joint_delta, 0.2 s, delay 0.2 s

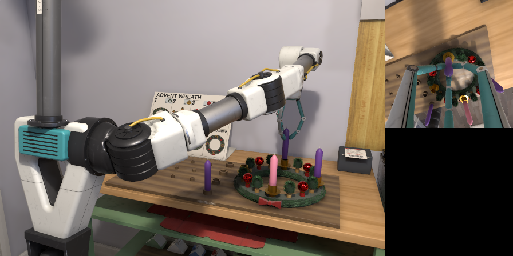R joints 118 40 -105 32 -81 102 -49, 711 -452 1017, 0 0 -100, -77 -64 0, 16, tips 0 -15 198, 12 7 199, -12 7 199. Torso joints 245. Base. Camera -542 -605 1371, 89 38 -25, 39 -92 -1

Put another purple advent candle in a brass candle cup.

R492506502511500490505485t500513496i481488492m518488492 B500500500
